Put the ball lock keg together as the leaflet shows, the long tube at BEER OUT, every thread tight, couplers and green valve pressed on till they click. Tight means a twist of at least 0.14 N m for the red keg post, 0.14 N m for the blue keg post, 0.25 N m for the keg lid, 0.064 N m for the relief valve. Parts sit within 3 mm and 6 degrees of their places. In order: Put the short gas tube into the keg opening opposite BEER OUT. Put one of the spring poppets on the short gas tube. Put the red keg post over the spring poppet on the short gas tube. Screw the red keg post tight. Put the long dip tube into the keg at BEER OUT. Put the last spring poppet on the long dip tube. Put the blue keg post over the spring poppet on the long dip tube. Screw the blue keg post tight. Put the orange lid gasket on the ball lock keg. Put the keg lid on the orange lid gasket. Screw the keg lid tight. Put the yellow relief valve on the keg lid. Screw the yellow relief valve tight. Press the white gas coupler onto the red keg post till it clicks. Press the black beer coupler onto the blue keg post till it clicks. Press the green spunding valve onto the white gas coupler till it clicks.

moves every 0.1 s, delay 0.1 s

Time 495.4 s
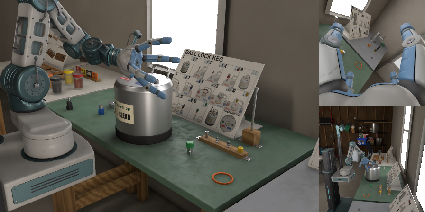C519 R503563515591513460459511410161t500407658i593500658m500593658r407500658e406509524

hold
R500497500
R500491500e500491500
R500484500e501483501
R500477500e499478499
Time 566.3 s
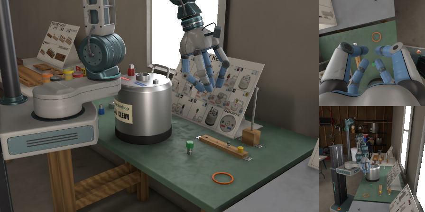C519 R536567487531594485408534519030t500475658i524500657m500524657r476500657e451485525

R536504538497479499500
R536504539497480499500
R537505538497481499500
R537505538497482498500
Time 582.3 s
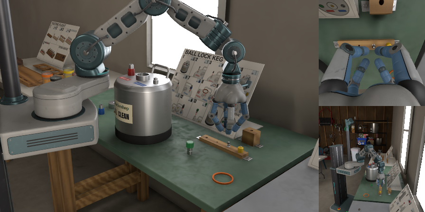C519 R558616523500600499493499400026t500478658i523500657m500523658r478500657e495511528

hold
R500500500
hold
hold
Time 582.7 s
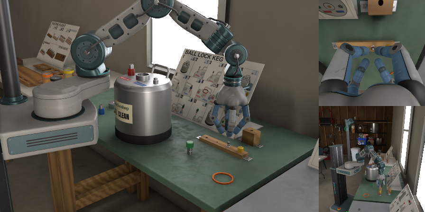C519 R558617522500600500493500400026t500478658i523500657m500523658r478500657e498513528

R500507500500499500500
R500515499t500506500i495500500m500495500r505500500
R501522499
R501523499t500506500i495500500m500495500r505500500
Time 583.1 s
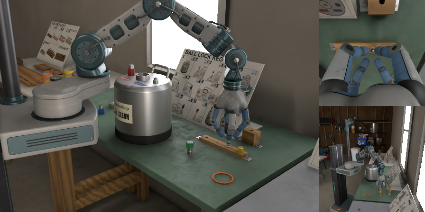C519 R558621522500600500493500400022t500480658i521500657m500521658r479500657e499515527

R501520499t500506500i495500500m500495500r505500500
R500513499t500506500i495500500m500495500r505500500
R500506500t500506500i495500500m500495500r505500500
Rt500506500i495500500m500494500r505500500
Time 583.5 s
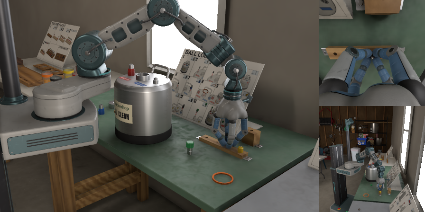C519 R559629522500600500493500400009t500487658i515500658m500515658r485500658e502519527

R500501500t500501499i500500499m500499499r505500500
Rt500503498i498500499m500497498r502500499
Rt500506496i493500496m500492495r506500496
Rt500509496i488500495m500487494r510500494
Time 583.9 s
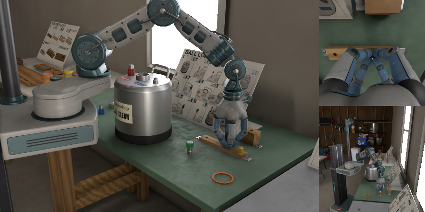C519 R559629522500600500493500400008t500488658i515500658m500515658r487500658e502519527

Ri490500495m500489495r509500495
Ri491500496
R499498500
R498489500500499499500i491500495
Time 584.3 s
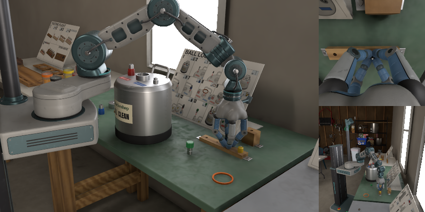C519 R559629522500600500493500400006t500489658i513500657m500514658r488500657e502519527

R495478501500497497500
R487465504498492489500i490500495m500488494r509500495
R479456507497486480500
R471452510495481477500e426458515
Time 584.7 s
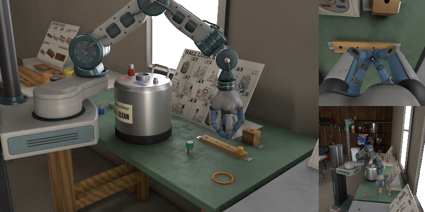C519 R555618523512599499502499400006t500489658i513500657m500514658r488500657e494511528

R468453510493479479500
R467456511492477488500
R467457512492476497500t500509495i488500494m500487493r511500494
R466459512491475502500t500510495i487500494m500486493r512500494
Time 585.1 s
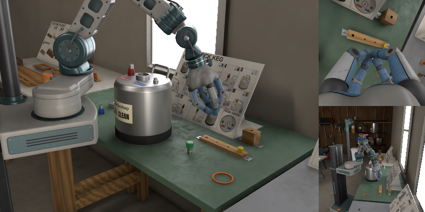C519 R542598527537593499532486406006t500489658i513500657m500514658r488500657e464495533

R463460513491475503500
R461462514491474503500
R460464514492474503500i487500493
R458468515493475506500
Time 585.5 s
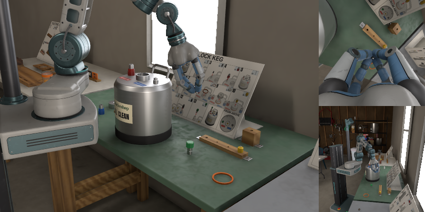C519 R526581533536593500565475428006t500490658i513500658m500514658r488500657e442487536

R456471516494477510500
R457475517495479518500
R458479517496482524500
R465486514497486522500
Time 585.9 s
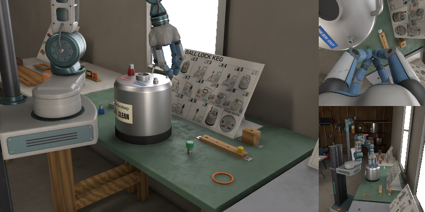C519 R507569540519598502588484455006t500490658i513500658m500514658r488500657e425485537

R472492511498491516500
R481496508499495509500
R490499504
R496500501500499502500
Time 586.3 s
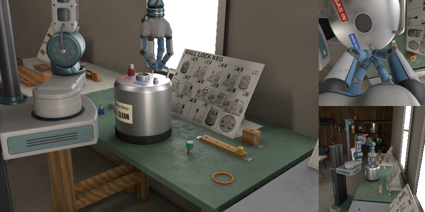C519 R495566544501600500594499467006t500490658i513500658m500514658r488500657e425485538

hold
hold
hold
R500502500
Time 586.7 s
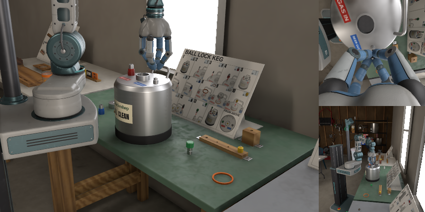C519 R495566544500600500594500467006t500490658i513500658m500514658r488500657e425485538

R501505500
R501506500
R501506499
R500505499
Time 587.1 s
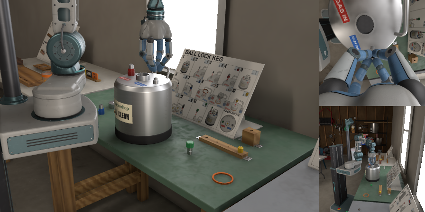C519 R495568544499600500594500467006t500490658i513500658m500514658r488500657e425485538

R500505499
R500505500
R501505500
R501505500
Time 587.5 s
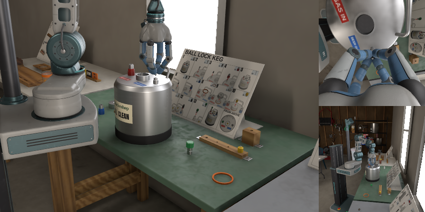C519 R495570544500600500594500467006t500490658i513500658m500514658r488500657e426485538

R500506499t500507497i490501495m501489495r509501496
R499506499t500502499i497500498m500496498r503500498
R500505500t500499500i501500500m500501500r499500500
R500503500t500497500i503500500m500503500r497500500
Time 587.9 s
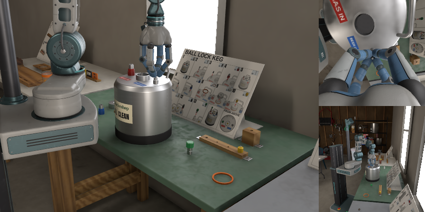C519 R495573543500600500594500467007t500489658i514500658m500515658r488500658e427485538

Rt500495500i505500500m500505500r495500500
Rt500488499i510500499m500510499r489500499
Rt500491499i506500500m500506499r493500500
Rt500495499m500502499
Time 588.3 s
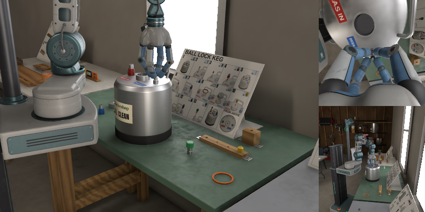C519 R495573543500600500594500467022t500481658i520500657m500521658r481500657e427485538

Rm500499500
R499494501
R498484502500499499500i499500500
R498483502
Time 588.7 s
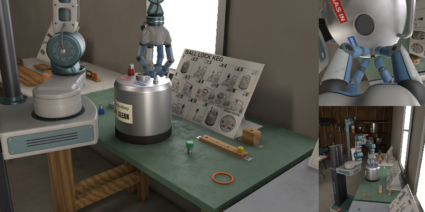C519 R495571544500600500594500467025t500478657i522500658m500522658r478500657e427485538

R498491501
hold
Re500501496
hold
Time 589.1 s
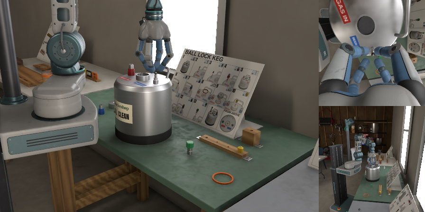C519 R494568544501600500595499468025t500478657i521500658m500522658r478500657e424485538

Re501503491
Re501503489
Re501504487
Re502504487
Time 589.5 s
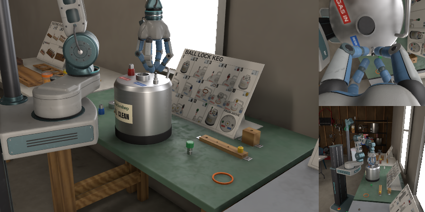C519 R494568544501600500595499468025t500478657i521500658m500522658r478500657e424486534

Re502504485
Re503504483
Re504505481
Re505505480
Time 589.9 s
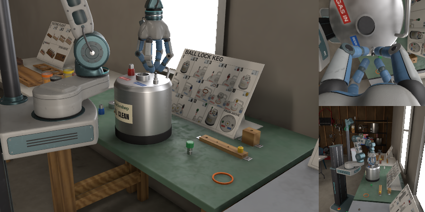C519 R494568544501600500595499468025t500478657i521500658m500522658r478500658e425488528

Re506504479
Re507504477
Re508504476
Re510503476
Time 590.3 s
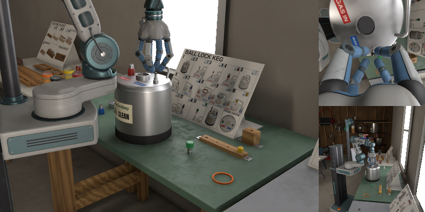C519 R494568544501600500595499468025t500478657i521500658m500522658r478500657e428489519

Re511502476
Re512502476
Re513501476
Re515500476
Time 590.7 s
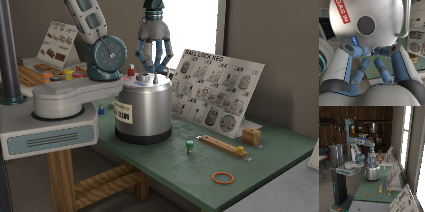C519 R494568544501600500595499468025t500478657i521500658m500522658r478500658e432491508

Re516500477
Re517499478
Re517498479
Re518497480
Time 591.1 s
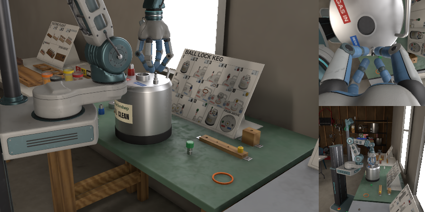C519 R494568544501600500595499468025t500478657i521500658m500522658r478500657e439491499

Re518497482
Re518497483
R500500499e517496485
R499499500t500495500i505500500m500505500r495500500e516496485
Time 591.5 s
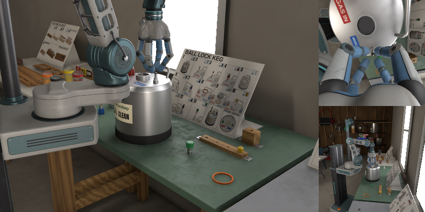C519 R494568544501600500595499468025t500478657i521500658m500522658r478500657e447489491

R489492508501496495500t500491500i509500500m500509500r491500500e509503481
R478483517502493488500e509512478
R470481523502491485500e524516482
R467486525503489485500e547514499
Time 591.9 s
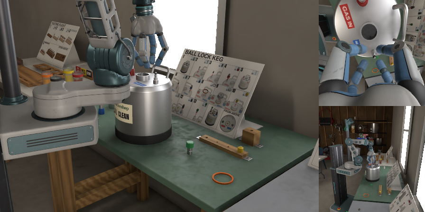C519 R488563549512599502596489474040t500470657i529500658m500529658r471500658e452491483

R467491526503488485500
R464496530503485489500
R461502536501482494500
R460509537500481497500
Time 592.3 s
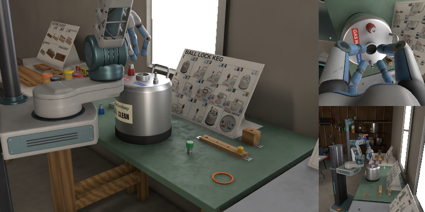C519 R474560561527595512596474493043t500469657i530500658m500531658r470500658e473495489

R461515537500479498500e488490525
R464521537500478499500e484485520
R467526535499478500500e480482523
R469531533499478500500e479484527
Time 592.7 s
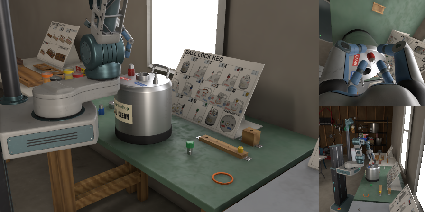C519 R458567577526595519593470522043t500469657i530500658m500531658r469500658e469491502

R471535533500477500500e478487532
R474539531500478499500
R477542529500479499500
R478544529498480500500
